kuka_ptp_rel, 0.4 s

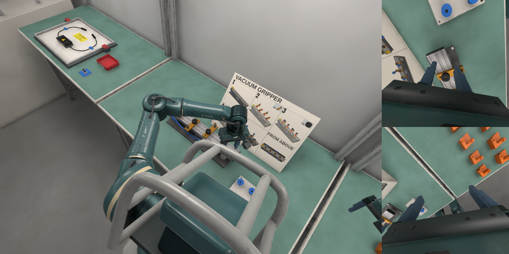R joints 118 71 -94 109 -74 108 -107, 386 -350 276, 0 0 -100, -55 -83 0, 110. L joints 93 35 -93 97 -88 88 -70, 473 133 129, 0 0 -100, -74 67 0, 42. Torso joints 418. Base. Camera -25 -32 923, 48 37 -80, 61 -79 0

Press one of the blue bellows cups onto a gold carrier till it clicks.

L: PTP_REL {A1 -2.25, A2 -10.87, A3 -1.19, A4 3.22, A5 -2.44, A6 -2.21, A7 14.17}
L: GRIP(46.2)
